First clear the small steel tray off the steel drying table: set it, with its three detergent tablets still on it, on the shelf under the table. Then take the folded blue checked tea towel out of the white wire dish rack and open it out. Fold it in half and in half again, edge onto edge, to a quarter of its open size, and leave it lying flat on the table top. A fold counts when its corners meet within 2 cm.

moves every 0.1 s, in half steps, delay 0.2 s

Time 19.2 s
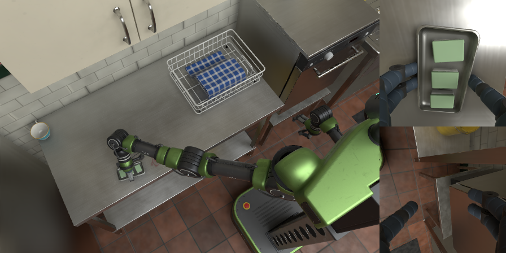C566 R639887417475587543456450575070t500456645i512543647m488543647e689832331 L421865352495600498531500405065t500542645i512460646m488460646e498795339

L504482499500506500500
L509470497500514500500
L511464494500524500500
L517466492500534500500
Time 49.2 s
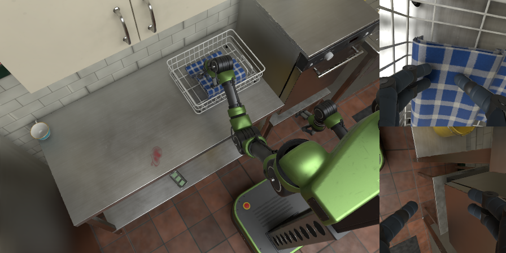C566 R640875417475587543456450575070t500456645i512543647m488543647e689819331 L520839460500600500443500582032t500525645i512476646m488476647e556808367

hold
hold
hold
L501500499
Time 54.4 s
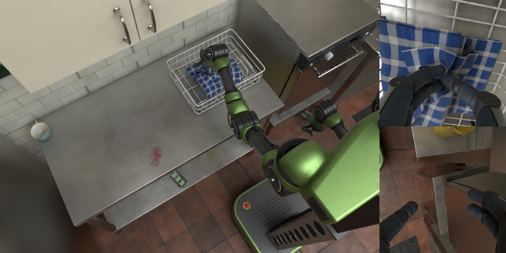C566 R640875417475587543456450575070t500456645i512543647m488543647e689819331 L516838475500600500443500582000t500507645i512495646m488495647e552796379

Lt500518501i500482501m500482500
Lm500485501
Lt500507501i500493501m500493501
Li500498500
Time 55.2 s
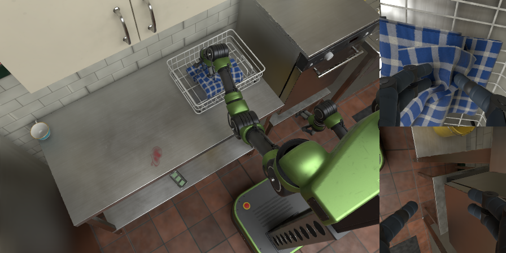C566 R640875417475587543456450575070t500456645i512543647m488543647e689819331 L516838475500600500443500582031t500525645i512477646m488477647e552796379

L501486496
L503464494
L509448483
L516444468
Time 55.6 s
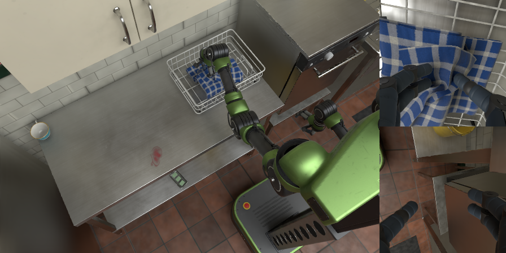C566 R640875417475587543456450575070t500456645i512543647m488543647e689819331 L516837475500600500443500582030t500524645i512477646m488477647e552796379

L525458451
L528474445
L525486454
L514494472
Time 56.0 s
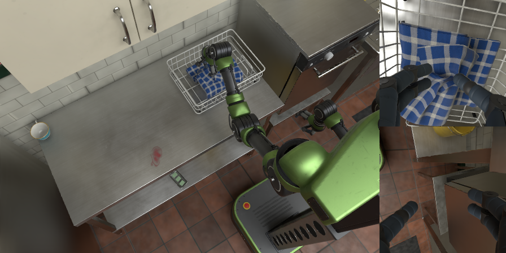C566 R640875417475587543456450575070t500456645i512543647m488543647e689819331 L519829469500600501443499582030t500524645i512477646m488477647e553799377

hold
R500500500
hold
L500498497
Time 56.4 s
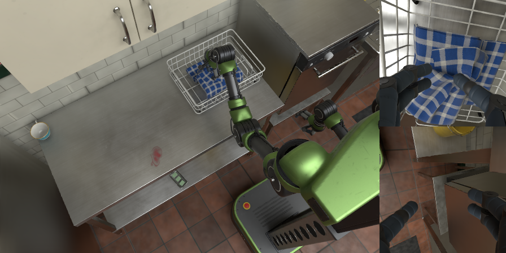C566 R640875417475587543456450575070t500456645i512543647m488543647e689819331 L521828465500600500443500582030t500524645i512477646m488477647e555803373

L500500497
L496512499500494500500
L489528500500486500500
L483542503500478500500
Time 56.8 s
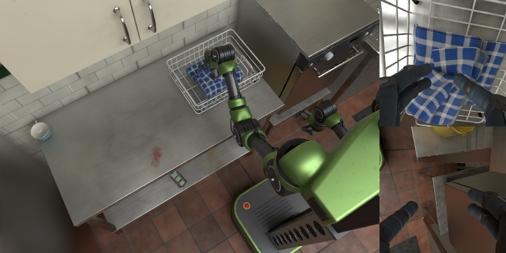C566 R640875417475587543456450575070t500456645i512543647m488543647e689819331 L521828465500600500443500582030t500524645i512477646m488477647e555803373

L482548504500476500500
L483544503500476500500
L486536500501480501500
L492522500
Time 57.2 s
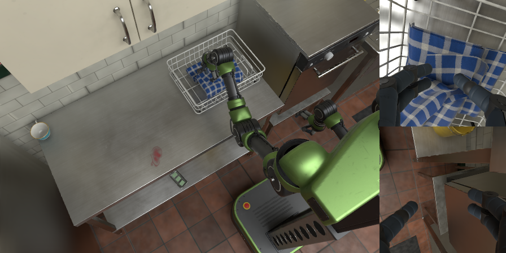C566 R640875417475587543456450575070t500456645i512543647m488543647e689819331 L518835466500600500434500575030t500524645i512477646m488477647e554803373

hold
hold
hold
hold
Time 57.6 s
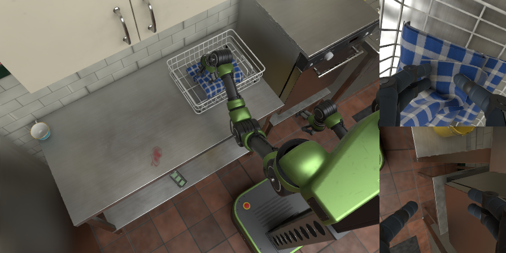C566 R640875417475587543456450575070t500456645i512543647m488543647e689819331 L517839466500600500429500570030t500524645i512477646m488477647e554803373

hold
L500500497
L500502497
L500504497
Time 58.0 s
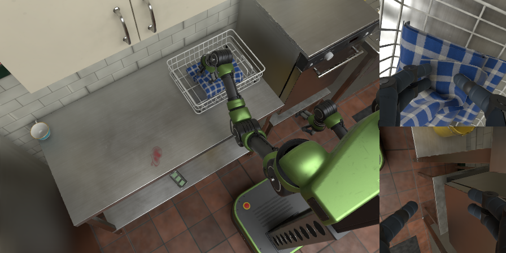C566 R640875417475587543456450575070t500456645i512543647m488543647e689819331 L517839466500600500429499570030t500524645i512477646m488477647e554803373

L500504497
L500504497
L500504497
hold
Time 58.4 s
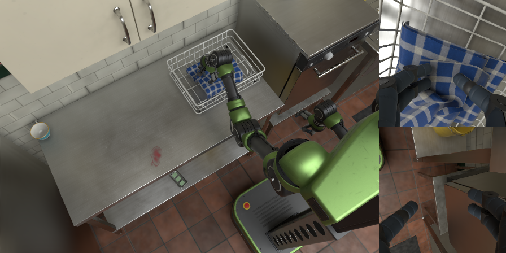C566 R640875417475587543456450575070t500456645i512543647m488543647e689819331 L517840466500600500429499570030t500524645i512477646m488477647e555803373

hold
hold
hold
L500502497t500501500
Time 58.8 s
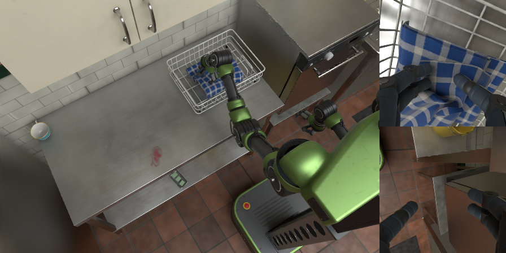C566 R640875417474587543456450575070t500456645i512543647m488543647e689819331 L517840466500600501429499570030t500524645i512477646m488477647e555803373

L500504497i500500501
Lm500500499
hold
hold
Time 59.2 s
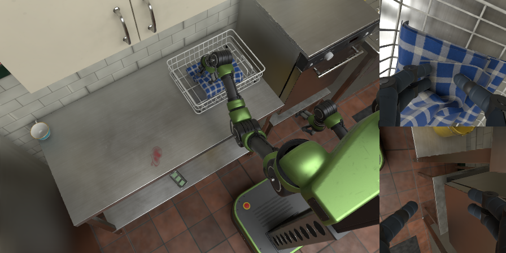C566 R640875417474587543456450575070t500456645i512543647m488543647e689819331 L517840466500600501429499570030t500524645i512477646m488477647e555803373

hold
Lt500497500i500503500m500502500
Lt500496500i500505500m500504501
Lt500495500i500505500
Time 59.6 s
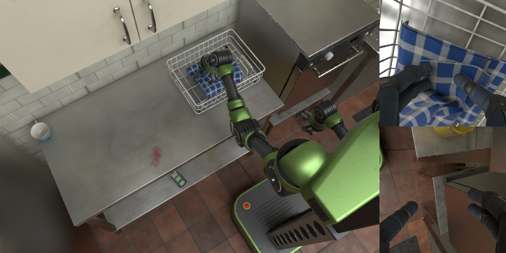C566 R640875417474587543456450575070t500456645i512543647m488543647e689819331 L517840466500600500429499570030t500524645i512477647m488477646e554803373

Lt500495500i500505500m500504500
Lt500495500i500505500m500505500
L500502497t500495500i500505500m500505500
Lt500495500i500505500m500505500
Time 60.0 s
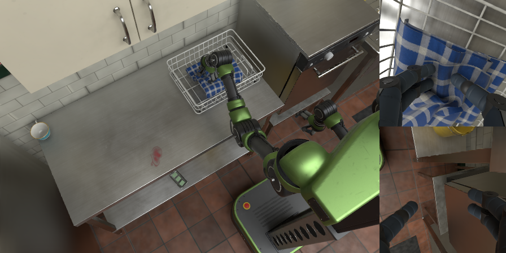C566 R640875417474587543456450575070t500456645i512543647m488543647e689819331 L517840466500600500429499570021t500519645i512482647m488481647e554803373

L500504497t500495500i500505500m500505500
Lt500495500i500505500m500505500
Lt500495500i500505500m500506500
Lt500494500i500506500m500506500
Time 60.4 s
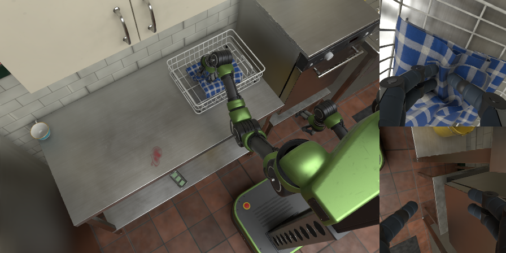C566 R640875417474587543456450575070t500456645i512543647m488543647e689819331 L517840466500600500429499570011t500514646i512486647m488486647e554803373

L500504497t500494500i500506500m500506500
Lt500494499i500506499m500507499
L500504497t500499499i500502499m500507499
Lt500499499i500502499m500508499
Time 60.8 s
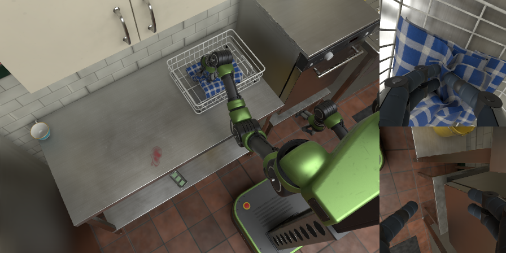C566 R640875417474587543456450575070t500456645i512543647m488543647e689819331 L517840466500600501429499570004t500511647i512490648m488490648e554803373

Lt500494498i500505498m500505498
Lt500485494i500510496m500510495
Lt500478489i500516493m500515492
L500502497t500477487i500518492m500517491
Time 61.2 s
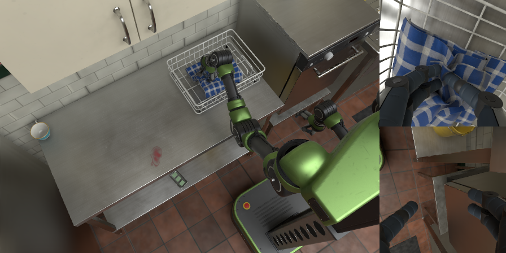C566 R640875417474587543456450575070t500456645i512543647m488543647e689819331 L517840466500600501429499570002t500511646i512491647m488493648e554803373

hold
hold
hold
hold
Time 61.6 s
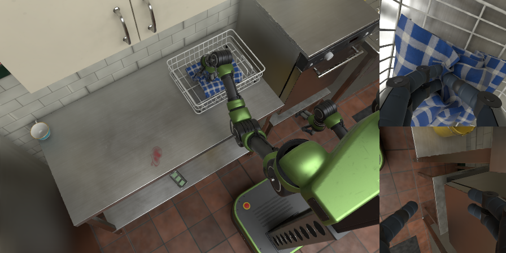C566 R640875417475587543456450575070t500456645i512543647m488543647e689819331 L517840466499600501429499570000t500509646i512493646m488493647e554803373

hold
hold
hold
hold
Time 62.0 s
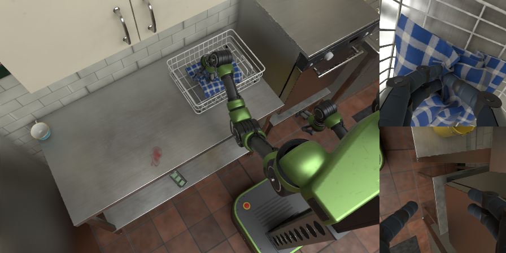C566 R640875417474587543456450575070t500456645i512543647m488543647e689819331 L517840466499600501429499570000t500509646i512493646m488494647e554803373

R499480496510498510500 L501472496501500501500
R494460494520498520500 L503442494506498503500
R492434489528496529500 L503410492508496503500
R487418487531496531500 L503394489508496503500
